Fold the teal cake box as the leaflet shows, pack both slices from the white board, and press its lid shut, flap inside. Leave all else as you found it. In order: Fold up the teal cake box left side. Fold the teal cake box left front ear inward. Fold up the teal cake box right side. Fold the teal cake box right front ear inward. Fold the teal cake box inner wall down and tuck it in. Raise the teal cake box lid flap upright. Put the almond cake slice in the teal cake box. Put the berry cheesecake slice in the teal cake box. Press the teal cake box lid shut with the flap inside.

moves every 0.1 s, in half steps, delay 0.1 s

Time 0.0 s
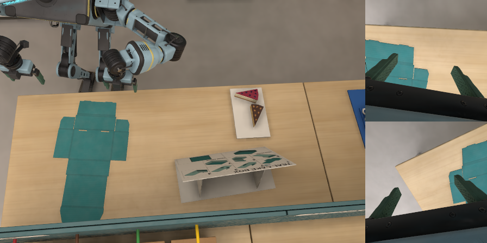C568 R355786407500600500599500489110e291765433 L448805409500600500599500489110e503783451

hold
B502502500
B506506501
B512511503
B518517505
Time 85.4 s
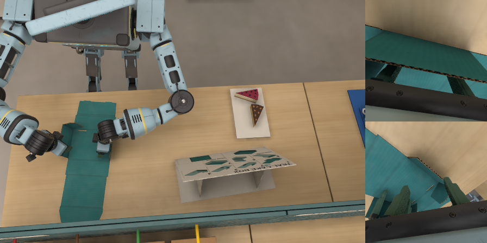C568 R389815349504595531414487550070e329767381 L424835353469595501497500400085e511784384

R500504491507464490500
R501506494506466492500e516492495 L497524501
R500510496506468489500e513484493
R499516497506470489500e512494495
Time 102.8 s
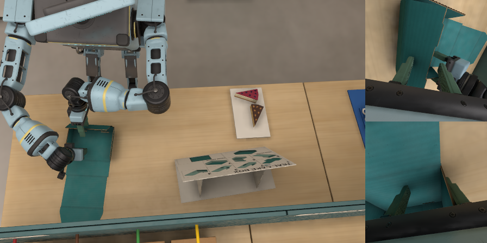C568 R399835348500591543400499501069e346775379 L412809361499592461497461408051e489752373

L499512488
hold
hold
hold
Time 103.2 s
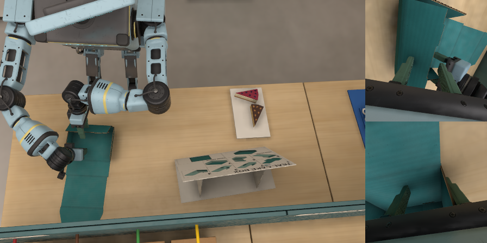C568 R399835348500590543400499501069e346775379 L412810360499593462497462407050e489753373

L500506496
L500510491503500499500
L499512488504500500500
L499514488
L499514488502500501500
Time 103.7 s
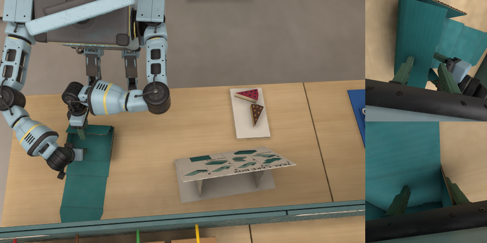C568 R399835348500590543400499501069e346775379 L412811359499593464497464407051e489754373

L499516488504500500500
L500516491504500500500
L500516491504500500500
R498524504 L500514491
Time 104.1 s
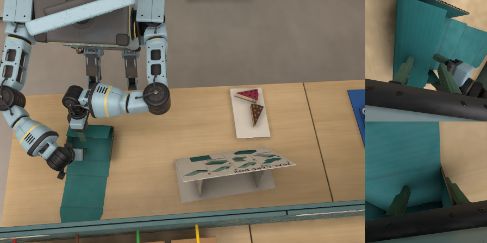C568 R399835348500590543400499501069e346775379 L412813357499594467497467406050e489755373

L502514492504500500487
L500516496504500500500
L501516498504498500500
L500500496500500500500
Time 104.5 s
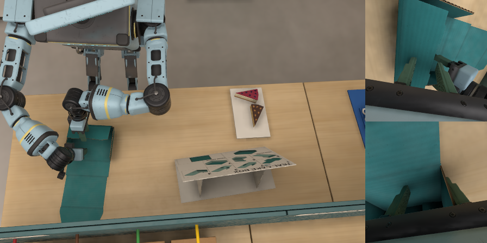C568 R399835348500591542400499501069e345775379 L412815358499596471496471404038e489757373

hold
hold
hold
hold
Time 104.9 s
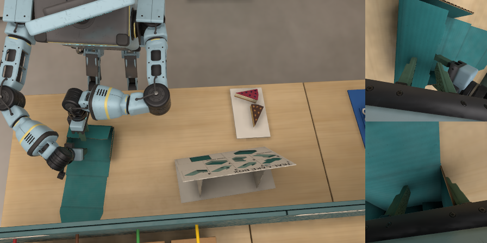C568 R399835348500591542400499501069e345775379 L411814358499596471496471404038e489756373

hold
L503506495
L504508493
L504510493500498500500
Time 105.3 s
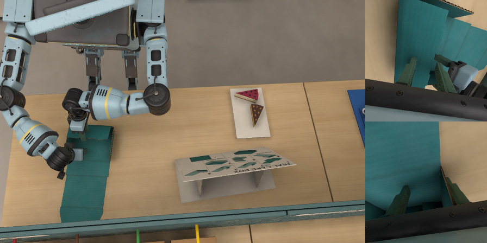C568 R399835348500591542400499501069e345775379 L411814358499596471496471404038e489756373

L504512493500498500494
L505512496501500498500
L505512498503500499492
L504514500505500498500
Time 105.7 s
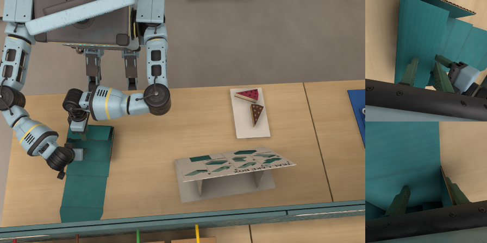C568 R399835348500591542400499501069e345775379 L412815358499596473497473404026e489757373

L504514497507500499494
L504516502508500497500
L504514500507500499494
L504514502510500498500
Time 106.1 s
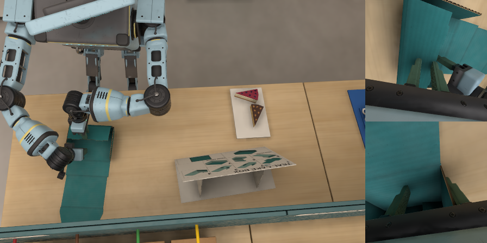C568 R399835348500591542400499501069e345775379 L412816359499598478497478402015e489758373

L503512499510500498497
L504512500510500498500
L503512499509500500500
L503512499510500498500
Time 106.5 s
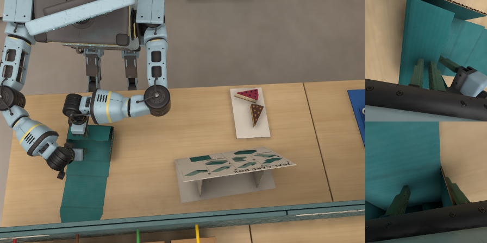C568 R399835348500591542400499501069e345775379 L412817360499599485497485401012e489760373

L504512497512500499500
L504510497510500498500
hold
hold
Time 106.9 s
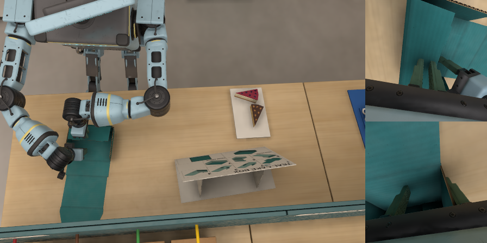C568 R399835348500591542400499501069e345775379 L412818360499600492497491400012e489760373

L504508497507500499500
L504508497514500498500
L504506497519500499500
L503506499519500499508
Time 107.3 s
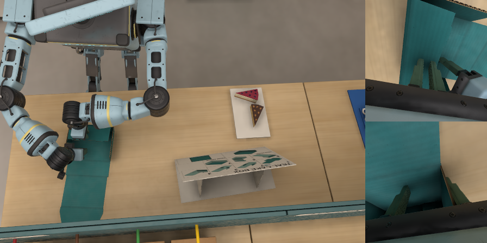C568 R399835348500591542400499501069e345775379 L412818360500600500497500400012e488762373

L504506502
L503504504503500499509
L503504506
L503504508501500498508
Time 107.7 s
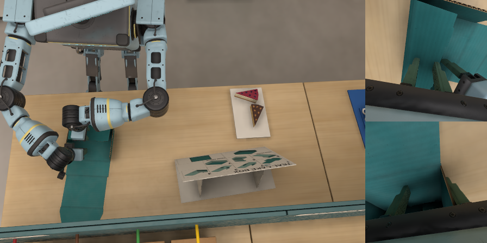C568 R399835348500591542400499501069e345775379 L412818361500600505497505400028e488762373

L503506508
L503504508500500500508e504494500
L503504508502500501500
L503502508503500499507
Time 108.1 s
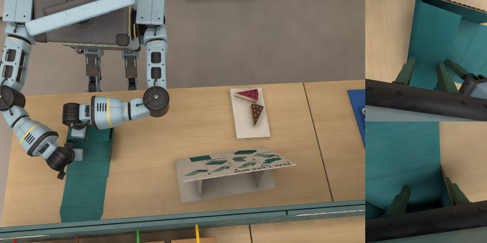C568 R399835348500591542400499501069e345775379 L412818363500600504496504400044e488761373

L503504508
L501504507500500500508
L501504507
L501502507
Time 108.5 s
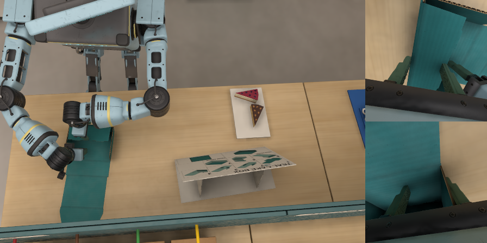C568 R399835348500591542400499501069e345775379 L412818365500600504496504400060e489762373

L501506503500500500500
L500512500496500500500
L501516498494500499500
L501516498496500500497
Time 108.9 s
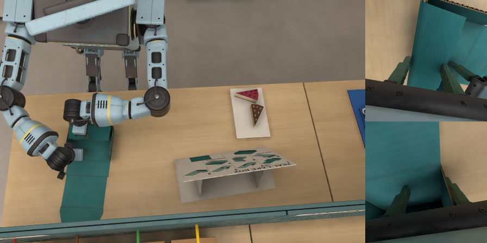C568 R399835348500591542400499501069e345775379 L412819366500600501497501400060e489762373

L499520497
L500522496
L501524498
L503528499498500499496
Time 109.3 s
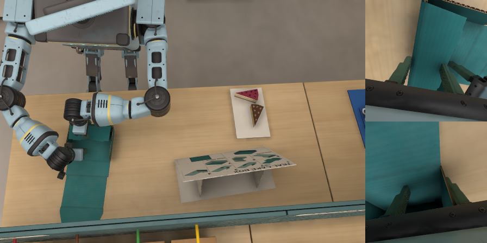C568 R399835348500591542400499501069e346775379 L412819366500600501496501400058e489762374

L503532499
L503536499
R498526504 L503540499
L504544497
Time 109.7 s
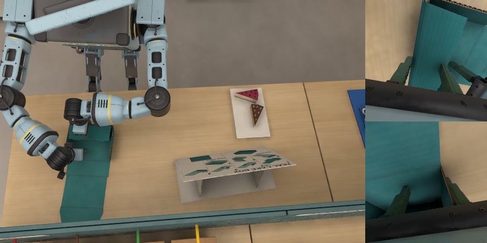C568 R399835348500591542400499502069e346775379 L412820366500600501496501400055e489763374

L502544496
hold
hold
L502542496496498498500
L499538497499498497500
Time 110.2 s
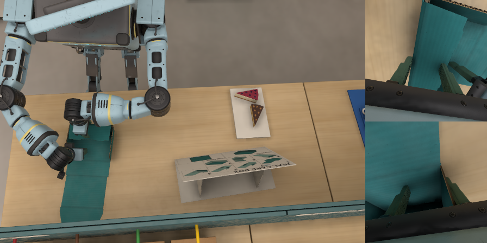C568 R399835348500591542400499502069e345775379 L412820366500600502496502400055e489763374

L499530497
L499520497498500499500
L500516496500500500500
L501512494502498501505
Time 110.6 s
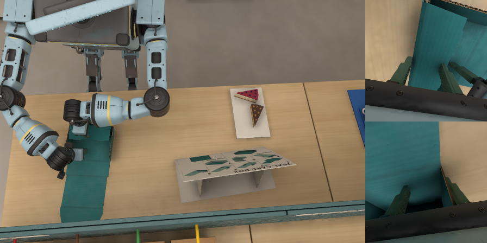C568 R399835348500591542400499502069e345775379 L412820366501600504497504400055e488763374

L500512496500498500500
L499512497498500499508
L500512500
L499506502500500500505
